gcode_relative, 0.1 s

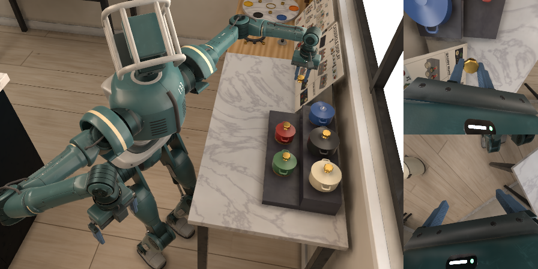R 275 -381 324, 0 0 -100, 0 100 0, 110. L 319 625 216, 0 0 -100, -94 -33 0, 31. Base. Camera 737 -598 1216, -41 52 -75, 78 63 1

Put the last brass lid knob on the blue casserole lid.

T2 G91 G1 X10.9 Y-6.7 Z1.7 A0.0 B0.1 C4.0 S0.0
